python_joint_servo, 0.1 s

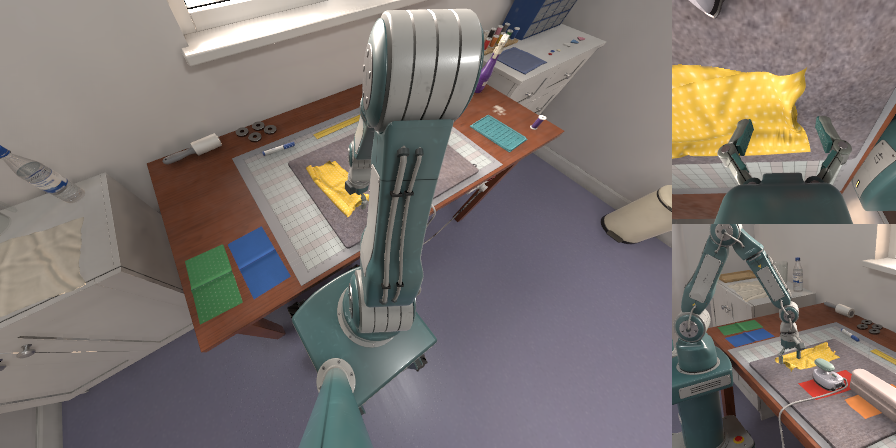R joints 30 19 133 0 28 60, 331 -177 40, 0 0 -100, -100 0 0, 67. Base. Camera -3 118 665, 41 -26 -87, -54 -84 0
arm.servo_j([0.518, 0.337, 2.315, 0.004, 0.493, 1.051])
arm.gripper.move(0.067)
base.move(0.000, 0.000, 0.000)

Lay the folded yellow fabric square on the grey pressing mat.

arm.servo_j([0.521, 0.264, 2.290, 0.004, 0.591, 1.049])
arm.gripper.move(0.068)
